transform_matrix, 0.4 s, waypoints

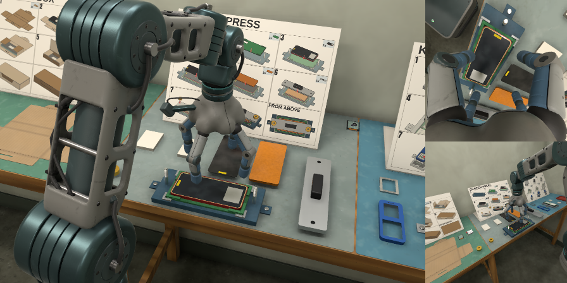R 603 92 85, 0 0 -100, 100 0 0, 117, tips 0 -68 158, 68 0 157, 0 68 157, -68 0 157. Camera 21 -275 647, 67 43 -60, 55 -83 2
matrix: 0.003 1.000 0.002 0.603 1.000 -0.003 -0.001 0.092 -0.001 0.002 -1.000 0.085; gripper: 0.117; thumb: 0.000 -0.068 0.158; index: 0.068 0.000 0.157; middle: 0.000 0.068 0.157; ring: -0.068 0.000 0.157

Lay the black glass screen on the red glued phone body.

matrix: -0.431 0.902 -0.001 0.654 0.902 0.431 0.000 0.105 0.000 -0.001 -1.000 0.084; index: 0.067 0.000 0.157; middle: 0.000 0.068 0.158; ring: -0.069 0.000 0.157
